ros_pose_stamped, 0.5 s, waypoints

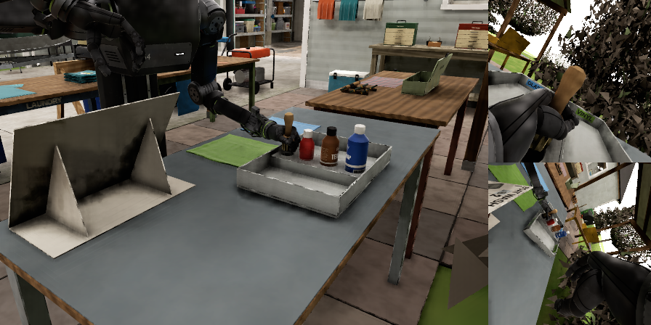R 437 -297 1170, 48 -2 -88, 19 98 8, 40, tips 12 13 104, 18 66 105, 3 66 105, -11 66 102, -23 68 92. L 417 223 895, 68 -70 -23, -73 -66 -18, 0, tips 13 -43 100, 19 -40 103, 4 -45 103, -10 -42 101, -23 -48 91. Base. Camera 1071 -619 1260, -66 66 -37, 71 71 0
right_pose: {position: {x: 0.4366, y: -0.2973, z: 1.1696}, orientation: {x: 0.101, y: 0.964, z: 0.017, w: 0.246}}
right_gripper: {position: 0.0401}
right_thumb: {thumb_x: 0.0123, thumb_y: 0.0130, thumb_z: 0.1042}
right_index: {index_x: 0.0181, index_y: 0.0657, index_z: 0.1050}
right_middle: {middle_x: 0.0034, middle_y: 0.0657, middle_z: 0.1053}
right_ring: {ring_x: -0.0108, ring_y: 0.0661, ring_z: 0.1024}
right_little: {little_x: -0.0235, little_y: 0.0677, little_z: 0.0915}
left_pose: {position: {x: 0.4168, y: 0.2231, z: 0.8952}, orientation: {x: 0.690, y: -0.371, z: 0.593, w: 0.186}}
left_gripper: {position: 0.0000}
left_thumb: {thumb_x: 0.0126, thumb_y: -0.0428, thumb_z: 0.1002}
left_index: {index_x: 0.0190, index_y: -0.0395, index_z: 0.1025}
left_middle: {middle_x: 0.0038, middle_y: -0.0447, middle_z: 0.1032}
left_ring: {ring_x: -0.0102, ring_y: -0.0421, ring_z: 0.1012}
left_little: {little_x: -0.0229, little_y: -0.0478, little_z: 0.0911}
base: {forward: 0.0000, left: 0.0000, turn_left: 0.000}

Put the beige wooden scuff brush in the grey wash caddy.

right_pose: {position: {x: 0.4365, y: -0.2971, z: 1.1697}, orientation: {x: 0.101, y: 0.964, z: 0.016, w: 0.246}}
right_gripper: {position: 0.0403}
right_thumb: {thumb_x: 0.0125, thumb_y: 0.0127, thumb_z: 0.1042}
right_index: {index_x: 0.0181, index_y: 0.0659, index_z: 0.1050}
right_middle: {middle_x: 0.0034, middle_y: 0.0653, middle_z: 0.1052}
right_ring: {ring_x: -0.0108, ring_y: 0.0663, ring_z: 0.1024}
right_little: {little_x: -0.0234, little_y: 0.0679, little_z: 0.0915}
left_pose: {position: {x: 0.4164, y: 0.2228, z: 0.8915}, orientation: {x: 0.690, y: -0.371, z: 0.593, w: 0.186}}
left_thumb: {thumb_x: 0.0206, thumb_y: -0.0492, thumb_z: 0.0978}
left_index: {index_x: 0.0169, index_y: -0.0326, index_z: 0.0991}
left_middle: {middle_x: 0.0040, middle_y: -0.0436, middle_z: 0.1026}
left_little: {little_x: -0.0218, little_y: -0.0461, little_z: 0.0907}
base: {forward: 0.0000, left: 0.0000, turn_left: -0.001}
